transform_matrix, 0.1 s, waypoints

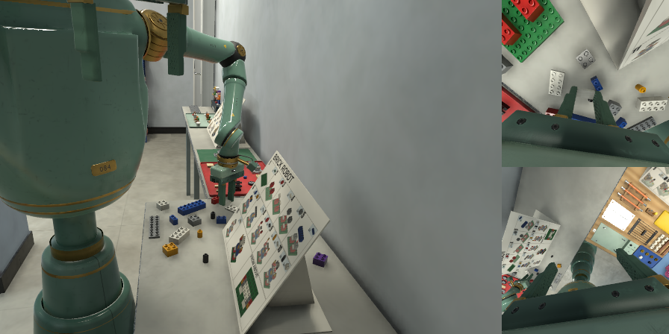R 451 -147 528, 0 0 -100, 0 -100 0, 110. L 175 406 73, 0 0 -100, -7 -100 0, 31. Base. Camera 797 -432 567, -51 79 -34, 83 55 6
right matrix: 1.000 0.000 -0.003 0.451 0.000 -1.000 0.002 -0.147 -0.003 -0.002 -1.000 0.528; gripper: 0.110
left matrix: 0.997 -0.074 -0.001 0.175 -0.074 -0.997 -0.002 0.406 -0.001 0.002 -1.000 0.073; gripper: 0.031
base: 0.000 0.000 0.000

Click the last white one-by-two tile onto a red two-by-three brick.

right matrix: 1.000 0.000 -0.001 0.451 0.000 -1.000 0.000 -0.147 -0.001 0.000 -1.000 0.528
left matrix: 0.955 0.295 -0.002 0.225 0.295 -0.955 -0.004 0.467 -0.003 0.003 -1.000 0.080; gripper: 0.021
